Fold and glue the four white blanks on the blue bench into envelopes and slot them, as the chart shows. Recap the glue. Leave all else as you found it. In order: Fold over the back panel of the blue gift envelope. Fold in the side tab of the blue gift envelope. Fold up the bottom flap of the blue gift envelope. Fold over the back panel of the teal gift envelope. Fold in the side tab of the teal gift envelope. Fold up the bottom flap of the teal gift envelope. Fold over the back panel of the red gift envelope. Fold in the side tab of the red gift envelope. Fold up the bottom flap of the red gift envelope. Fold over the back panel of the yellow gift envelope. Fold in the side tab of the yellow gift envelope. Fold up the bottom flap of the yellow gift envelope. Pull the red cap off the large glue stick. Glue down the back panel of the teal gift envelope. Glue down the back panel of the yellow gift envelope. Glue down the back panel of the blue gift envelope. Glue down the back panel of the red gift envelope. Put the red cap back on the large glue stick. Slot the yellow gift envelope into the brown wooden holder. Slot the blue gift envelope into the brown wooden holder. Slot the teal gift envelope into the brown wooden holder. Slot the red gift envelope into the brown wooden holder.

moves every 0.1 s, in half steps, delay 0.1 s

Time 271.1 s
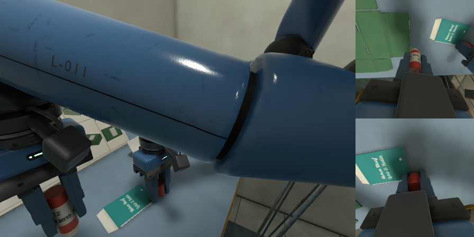C520 R488579329499600500567501574026e562502351 L461552291501600503567497575024e537508272

hold
R502496500
R502486500
R498472500
R500468500
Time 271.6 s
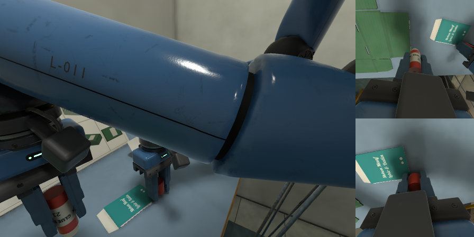C520 R488576329500600500567500574026e563502351 L461552291501600503567497575024e537508272

R500478500
hold
hold
hold
hold
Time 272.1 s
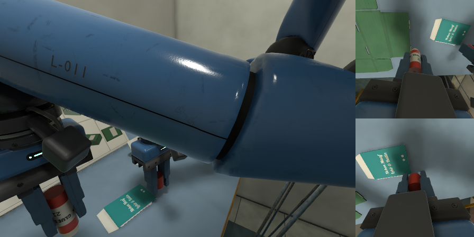C520 R488573329500600500567500574026e563502351 L461552291501600503567497575024e537508272

hold
R504498501
hold
hold
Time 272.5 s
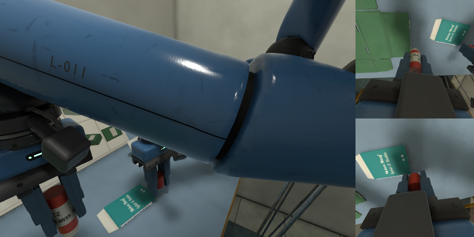C520 R488573329500600500567500574026e564502351 L461552291501600503567497575024e537508272

hold
R466512528
R437526553
R452524540
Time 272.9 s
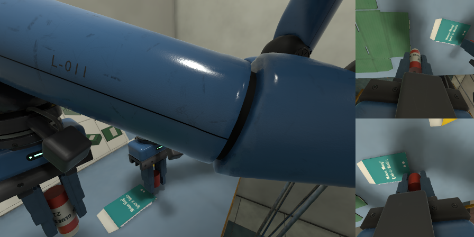C520 R481576334500600500567500574026e557499352 L461552291501600503567497575024e537508272

R483518515500502500500
R500512502
R502508498
R502506498
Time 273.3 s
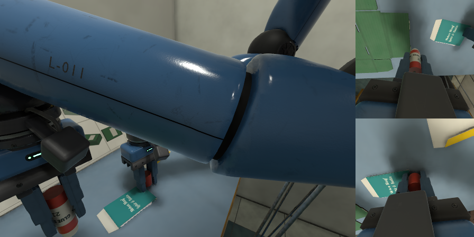C520 R479579336500600500568500574026e554498352 L461552291501600503567497575024e537508273

R502506498
R502508498
hold
R504510501
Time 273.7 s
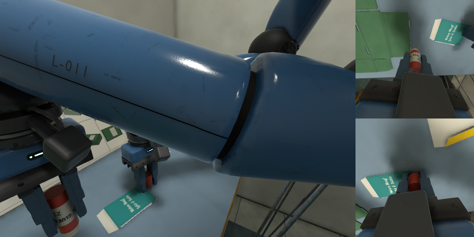C520 R479579336500600499568501574026e554498352 L461552291501600503567497575024e537508273

hold
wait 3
R504506501
R502504500
R504500501
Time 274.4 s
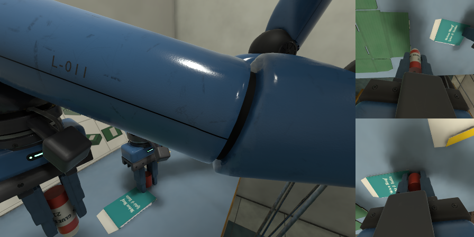C520 R479579336500600499568501574026e554498352 L461552291501600503567497575024e537508272

R504498499
R502492498
R502484500
R507472505
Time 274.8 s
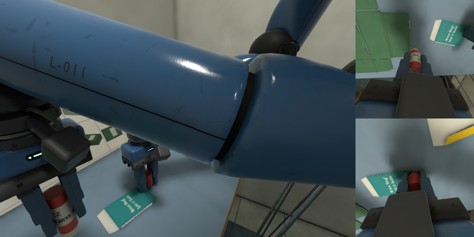C520 R479578336500600500568500574026e555498352 L461552291501600503567497575024e537508272

R510466510
R507476507
hold
hold
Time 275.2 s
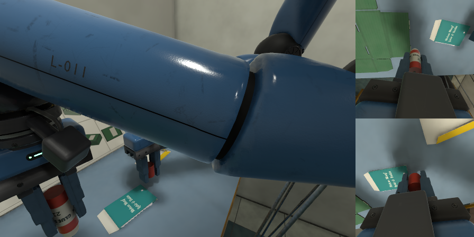C520 R481573337500600500567500574026e558500353 L461552291501600503567497575024e537508272

hold
R500500500
hold
R496510499
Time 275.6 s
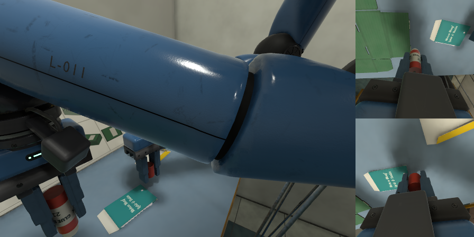C520 R481573337500600500568500574026e558500353 L461552291501600503567497575024e537508272

R485528495
R483532495
R490524498
R498516500
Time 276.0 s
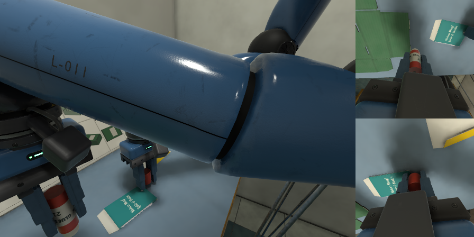C520 R478578337501600500568500574026e554498352 L461552291501600503567497575024e537508272

R500510500
R502510500
R502514500
R502516500
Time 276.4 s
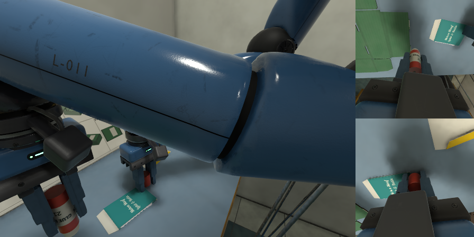C520 R478579337500600499567501574026e553497352 L461552291501600503567497575024e537508273

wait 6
R504514501502500498500
hold
hold
R504510503
R506506503
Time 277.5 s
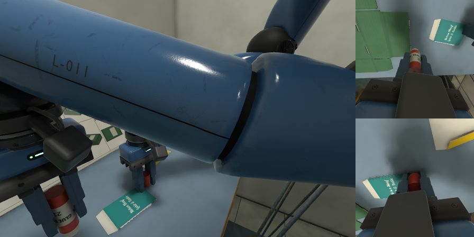C520 R478579336499600499567501574026e553497352 L461552291501600503567497575024e537508272

R506500503
R506494503
R511474508
R514456513
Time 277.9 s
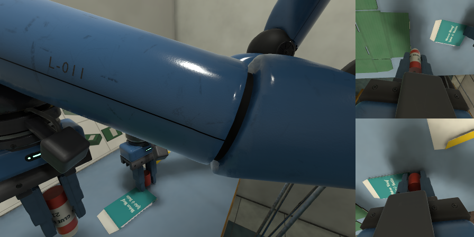C520 R479577337500600500567500574026e555499353 L461552291501600503567497575024e536509272

R511468508
R504490503
hold
hold
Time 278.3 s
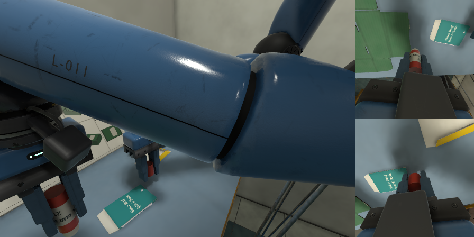C520 R480573339500600500567500574026e557500353 L461552291501600503567497575024e537508273

hold
hold
R499466516500498500500 L512502543500498500500
R497436536498496502500 L524508586500494500500
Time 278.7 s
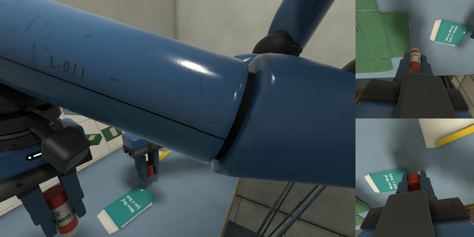C520 R480570340500600500567500574026e558500354 L462552295501600503566497575024e537508272

R492444564498494502500 L530510601500492500500
R487466589498494502500 L528510601502492500500
R485482603498492502500 L528512601502492500500
R484490607498492502500 L528510601502492500500
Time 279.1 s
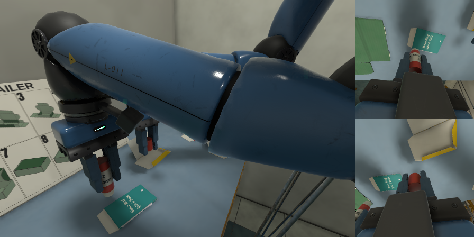C520 R478561354499600498564503577026e559501358 L467554314501600502562498578024e535508272

R484494605498492502500 L530508599502492498500
R485496603497492504500 L530506599502492498500
R486500605497492504500 L530506601500492500500
R488502606498492502500 L529506603500494500500
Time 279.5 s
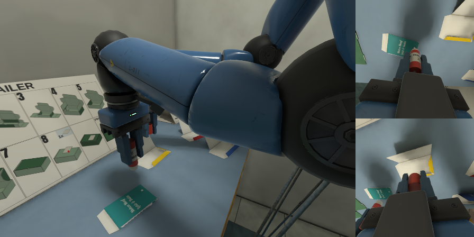C520 R474561381497600494558506581026e555498369 L474556338500600502556498582024e528508279

R484500605498490502500 L532508602502494498500
R482500605499490504500 L532512600502492498500
R485500603499492504500 L534512602502492500500
R488500595498494502500 L535508596502492500500
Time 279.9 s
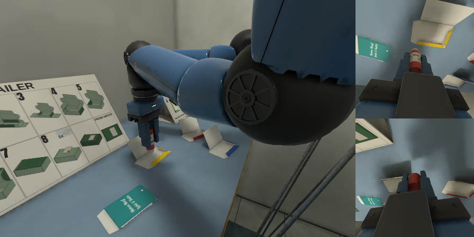C520 R471561404495600492552509585026e548493379 L481559361500600503552497585024e523506290

R493498560498496502500 L521504559
L506500522
hold
L501498496
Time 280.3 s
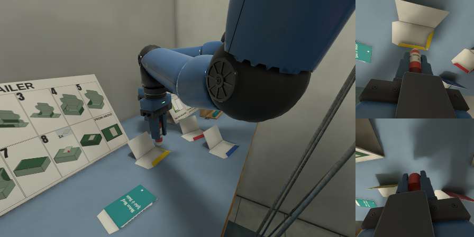C520 R470561412495599491550511586026e545490384 L484560369500600503550497586024e521505295

hold
hold
L492522531498500502500
L486542563497500504500
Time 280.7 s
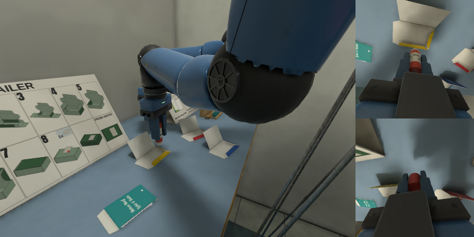C520 R470561411495599491550510586026e545490384 L484562371500600503550497586024e520504298

L484546572497500506500
L485546566499500506500
L490542541499500504500
L495536513
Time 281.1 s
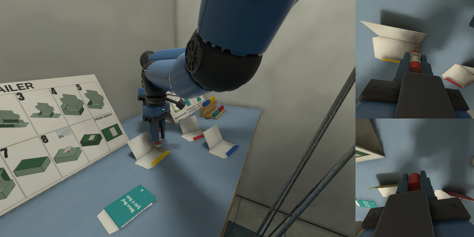C520 R470561412495599491550510586026e545490384 L481572384497600500550501586024e515498312

L502522500
L507518495
L514516490
L523516484
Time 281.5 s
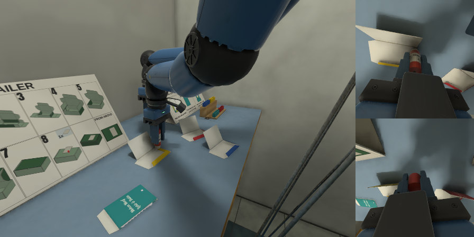C520 R470561411495599491550510586026e545490384 L481572384495600502550501586024e516498311

L530516479
L533516476
L531516475
L526516479
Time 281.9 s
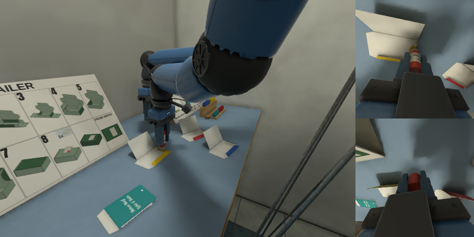C520 R470561411495599491550510586026e545490384 L486572381495600502550501586024e519501307

L519516483
L513514486
L510498490
L509484487
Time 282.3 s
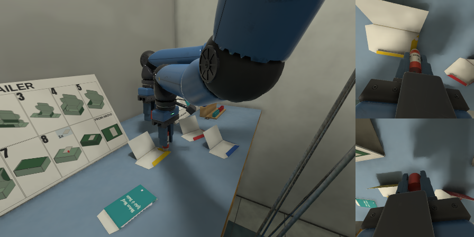C520 R470561411495599491550510586026e545490384 L489572379496600501550501586024e521502305

L504480478501500494500
L504490466504500491500
L503506474
L500516492
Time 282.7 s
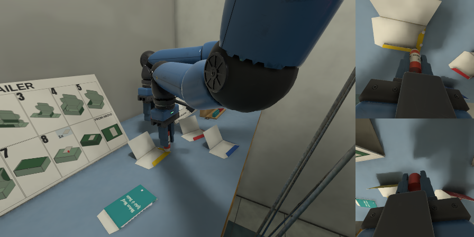C520 R470561411495599491550510586026e545490384 L490570374501600503550497586024e522504299

L500522500
L502522500
L499518496
L496518489
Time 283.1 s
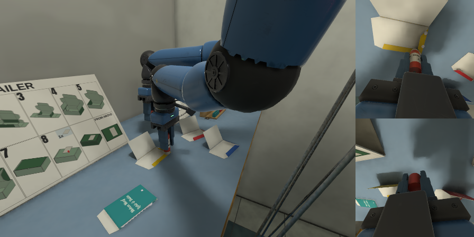C520 R470561411495599491550510586026e545490384 L490572374500600503550498586024e521504300

L492518480
R496506499 L487518473498500500500
R493522484 L486518469
R490536470 L486518469
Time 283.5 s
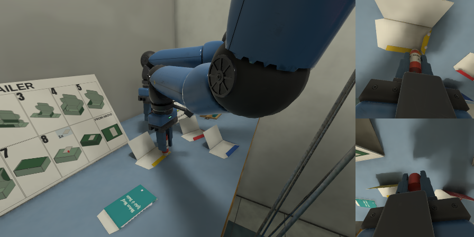C520 R470563410495599491550511586026e545490383 L488572371500600505551496586024e522505297

R490528470 L486518467
R491514474 L486518467
R492508478 L488518467
R492506478 L488518467
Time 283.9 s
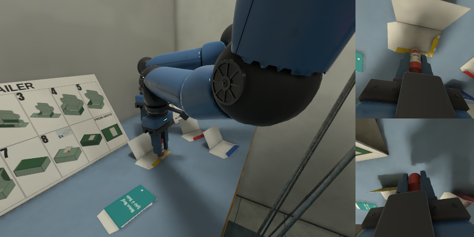C520 R468567404495599491550510586026e544489381 L484572366500600505550496586024e522506293

R490504480 L488518469
R490504480 L486516469
R490504478 L486516469
R490504480 L488516469
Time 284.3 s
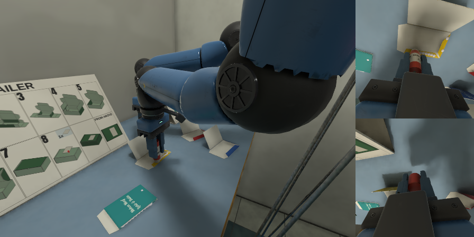C520 R466568399495599491550510586026e543489379 L481572361500600504550496586024e523506290

R494502489 L494516478
hold
hold
R498502500
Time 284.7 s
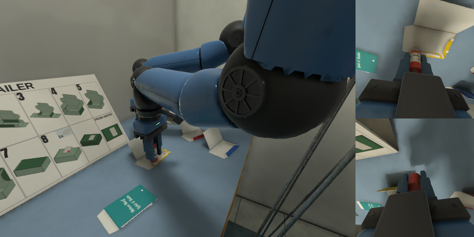C520 R465568398495599491550510586026e542489378 L480572359500600504550496586024e523506289

R498502500
hold
hold
hold
R496502501
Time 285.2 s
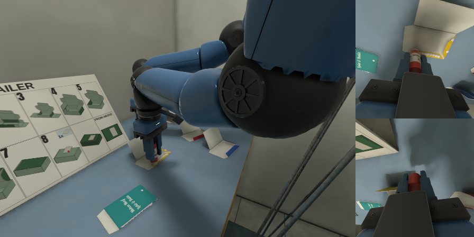C520 R465568397495599491550510586026e542489378 L480572359500600504550496586024e523506289

hold
hold
R498500500
hold
R507498518 L501506492
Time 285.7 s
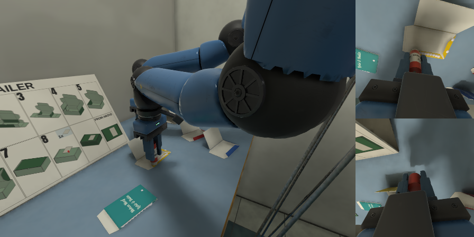C520 R465568397495599491550510586026e542489378 L480572359500600504550497586024e523506289

R519496548 L501486492
R529492571500502498500 L502476513
R533488573 L501480549498500502500
R528490556 L501492571497502504500
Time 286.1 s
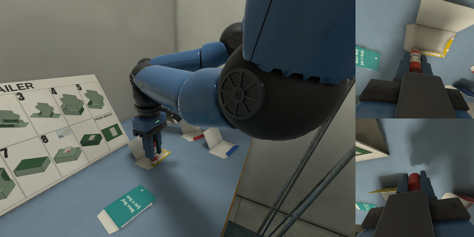C520 R469567406495599491551510585026e544490382 L480570359501600503550497586024e523506290

R513496527 L500498575499502504500
L498502573499500504500
L499504569499500504500
L500514553
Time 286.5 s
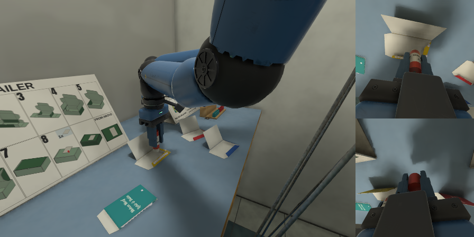C520 R472566414496600491551510585026e546490385 L481569377497600501551501586024e517500307

L501528525
L501528504
hold
L507516493
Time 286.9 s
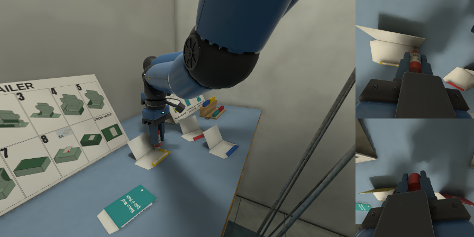C520 R472565414496600491551510585026e546490385 L480572383497600501551501586024e515498311

L517516487500500500500
L526516482
L530514479
L531516477
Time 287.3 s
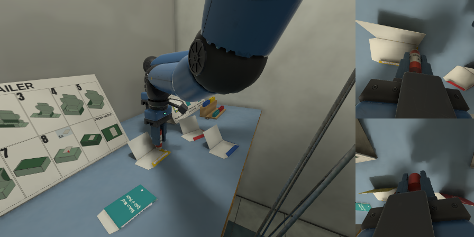C520 R472566414496600491551510585026e546490385 L482572382495600502551501586024e518500308

L529516477
R500500500 L525516478
L517516485
L510506490
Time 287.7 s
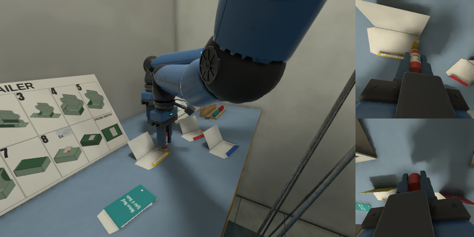C520 R472566414495600491551510585026e546490385 L488572379495600503551500586024e521502304

L506490491
R496500491 L494480477499500496500
R491502474 L482482446501500496500
R485504462 L473494419501500494500
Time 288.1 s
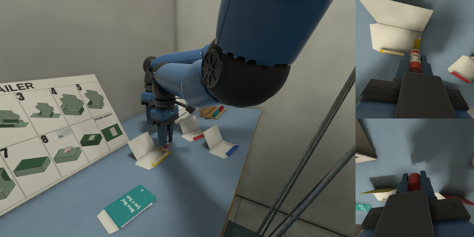C520 R472566413496600491551510585026e546490384 L488570376497600501551500586024e521503302

R485504461 L470498411503500494500
R485504462 L477506430503500496500
R487506463 L488516465
R486506465 L497522493
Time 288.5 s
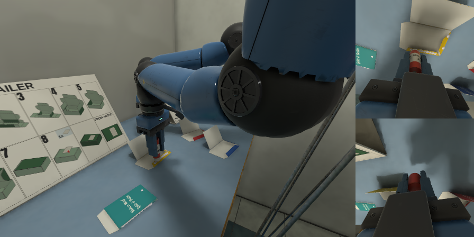C520 R468567404496600492551509585026e544490380 L482570358501600504551496586024e524507288

R486506465 L502522500
R487504471500500502500 L502516500
L502518500
hold
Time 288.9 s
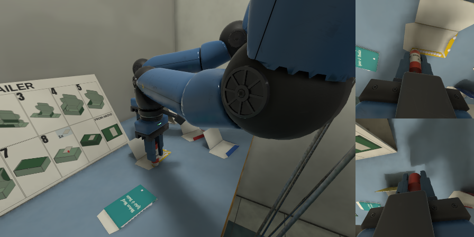C520 R466568397495600492551510585026e542489378 L482572358499600503551498586024e523507289

hold
hold
hold
hold
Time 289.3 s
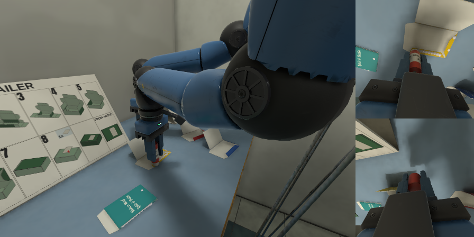C520 R466568397495599492551510585026e542489378 L482572358500600503551498586024e523507289

hold
R497502504
hold
hold
hold
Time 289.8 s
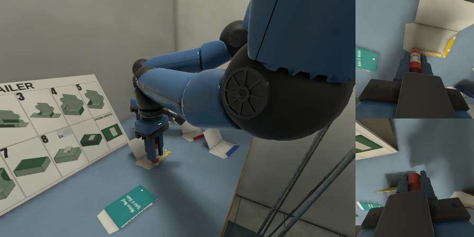C520 R466568397495600492551510585026e542489378 L482572359500600503551497586024e523507289

R512496531 L502496498
R525490562 L502478502
R531488575 L500476533498500500500
R531488571 L500486563497500504500
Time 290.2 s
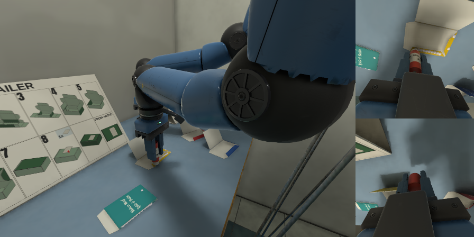C520 R469567406495599491551510585026e545490382 L482570359500600503551497586024e523506291

R520492545 L500494577
L502496578499502504500
R500500500 L501502571499502504500
L499510561499500504500
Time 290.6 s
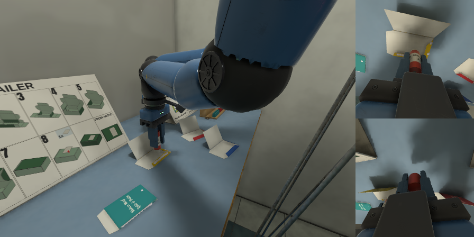C520 R473565414495599491551510585026e547490384 L482569376498600501552500586024e518501305

L499520536
L500526512
L502518498
L503510494
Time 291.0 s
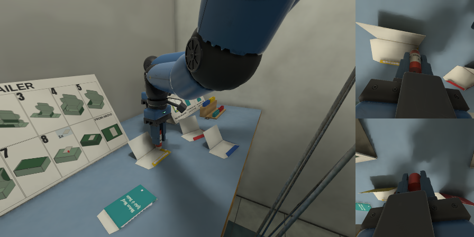C520 R472565414495600491551510585026e546490384 L482572383496600501551501586024e516499310

L508510491
L512510490
L516510489
L519512485
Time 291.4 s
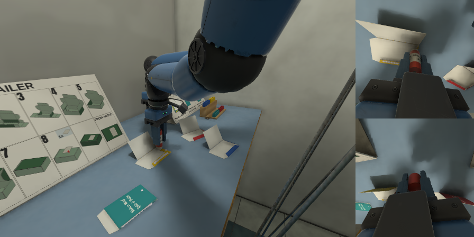C520 R472565414495600491551510585026e546490384 L483572382496600502551501586024e518500308

L519512485
L519512483
L517512485
L515512485
